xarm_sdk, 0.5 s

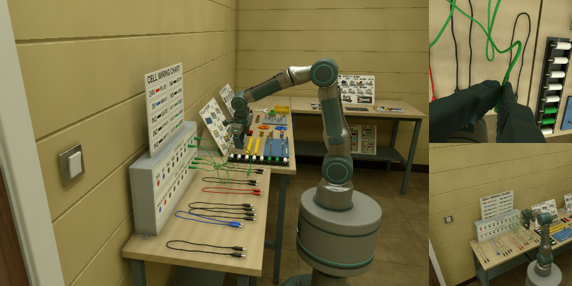R 486 -77 164, 4 -21 -98, -11 -97 21, 3. Base. Camera 125 1365 716, 30 -89 -34, -95 -32 0
arm.set_servo_cartesian([486.2, -77.4, 163.8, 167.9, -3.6, -5.8])
arm.set_gripper_position(27)
base.move(0.0, 0.0, 0.0)

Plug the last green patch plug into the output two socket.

arm.set_servo_cartesian([514.5, -74.4, 129.9, 168.0, -3.8, -5.8])
arm.set_gripper_position(0)
base.move(-0.1, 0.0, 0.0)
